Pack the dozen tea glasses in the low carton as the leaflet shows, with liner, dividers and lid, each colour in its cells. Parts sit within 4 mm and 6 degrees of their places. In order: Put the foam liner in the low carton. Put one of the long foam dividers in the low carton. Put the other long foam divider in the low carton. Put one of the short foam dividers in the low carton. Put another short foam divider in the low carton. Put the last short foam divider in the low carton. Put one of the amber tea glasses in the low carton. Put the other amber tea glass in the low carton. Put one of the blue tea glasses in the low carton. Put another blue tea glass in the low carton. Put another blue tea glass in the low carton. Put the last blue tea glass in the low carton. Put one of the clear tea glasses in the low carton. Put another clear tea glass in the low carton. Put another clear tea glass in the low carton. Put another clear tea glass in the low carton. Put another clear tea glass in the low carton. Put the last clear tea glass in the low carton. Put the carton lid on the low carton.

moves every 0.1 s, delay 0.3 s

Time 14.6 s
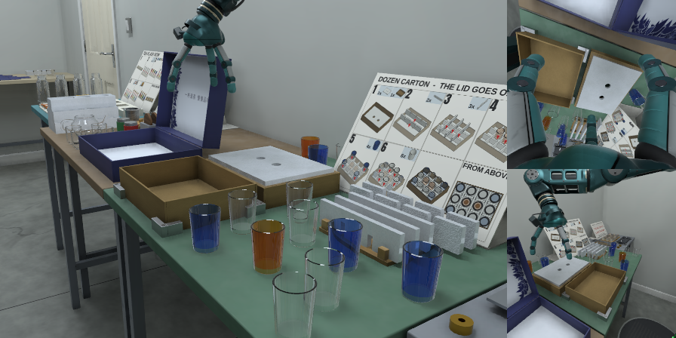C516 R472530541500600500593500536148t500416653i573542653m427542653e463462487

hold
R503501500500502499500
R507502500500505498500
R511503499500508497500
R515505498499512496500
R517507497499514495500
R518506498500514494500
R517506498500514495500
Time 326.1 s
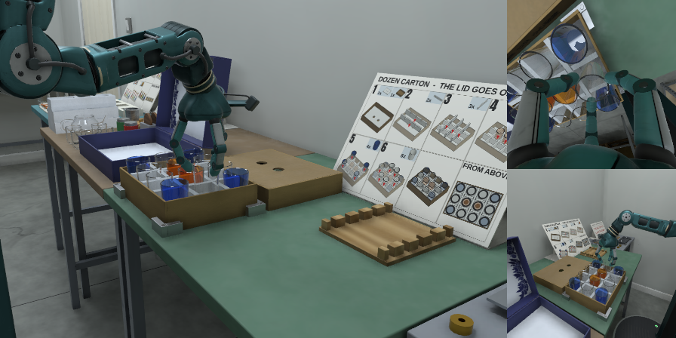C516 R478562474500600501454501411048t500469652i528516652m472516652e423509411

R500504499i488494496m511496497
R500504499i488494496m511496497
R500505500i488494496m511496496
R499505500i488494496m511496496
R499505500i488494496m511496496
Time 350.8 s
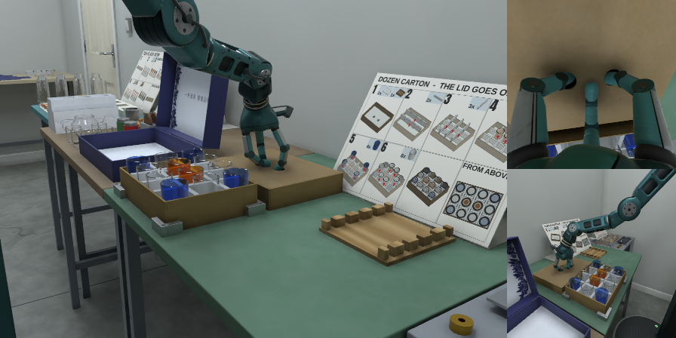C516 R508578524514599492506491401035t500463652i527516652m507496638e464494462

Rm497502502
hold
hold
hold
hold
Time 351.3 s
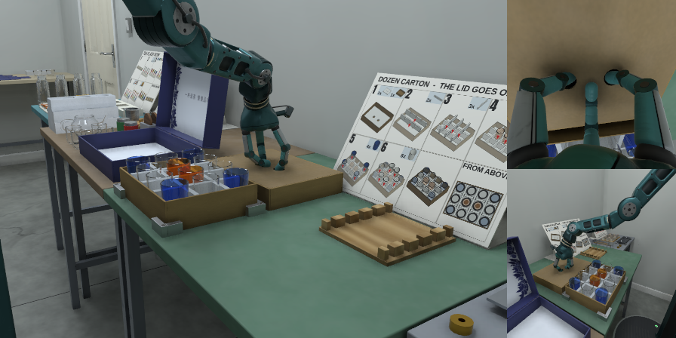C516 R508577524514599493506492401035t500463652i529516652m506497639e464494462

R500500500500500501500m499501501
R500500500501500502500m500500501
R501500500502500503500
R501499500502500504500m501499500
R501498500503500505500
R501499500503500505500
R501499500503499505500
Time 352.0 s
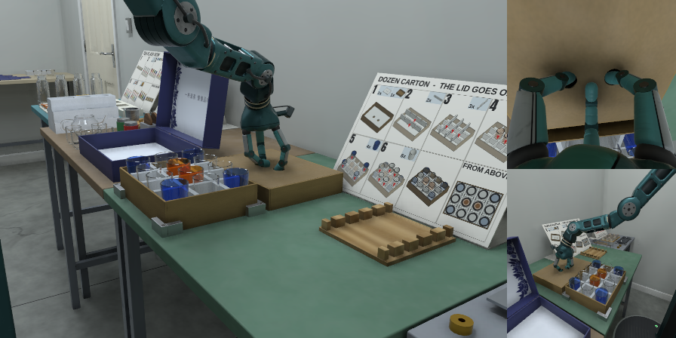C516 R508577524511599494507494400035t500463652i528516652m506496639e465493462

R501498500502499504500m499500500
R500498500502500503500
R500499500501500503500
hold
hold
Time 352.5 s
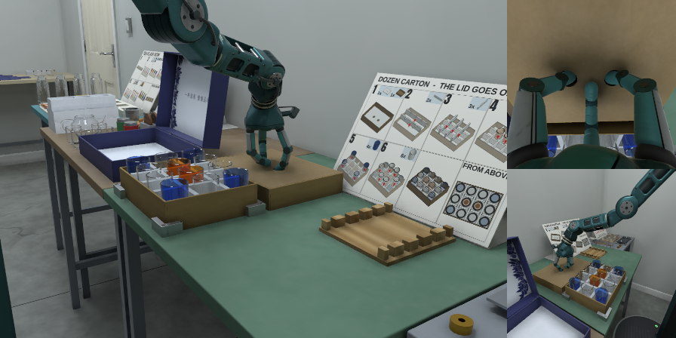C516 R508576524502600499508499400035t500463652i528516652m507496639e468492461

hold
Rt500504500i499499500
Rt500505500
Rt500505500
hold
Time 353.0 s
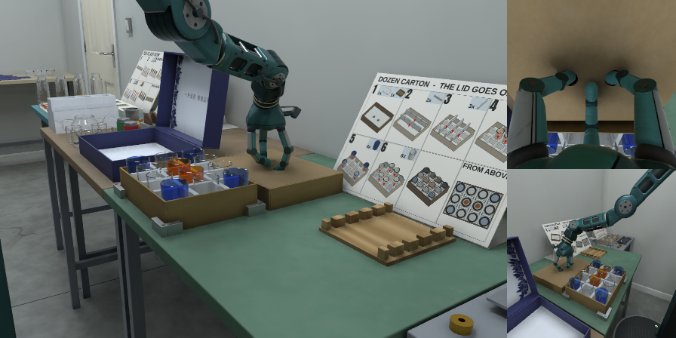C516 R508576524500600500508500400034t500464652i528516652m506496639e469492462

Rt500502500
Rt500503500i498499500
Rt500504500i498499501
Rt500505500
Ri497498500
Rt500504499
Rt500502498i496498498
Rt500499498
Rt500498499
R499499500
R499498500t500501501i501500500
